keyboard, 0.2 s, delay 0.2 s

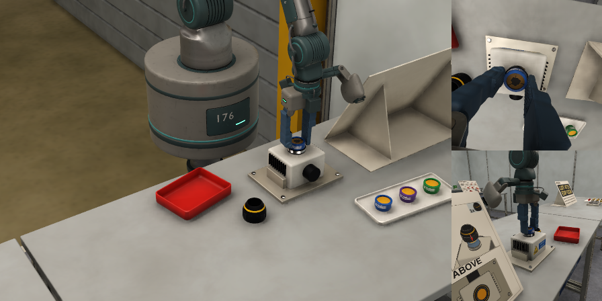R 184 969 1557, 0 100 0, 91 0 41, 40. Base. Camera 1082, -1 54 84, 100 1 0

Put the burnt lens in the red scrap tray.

> s1 x7
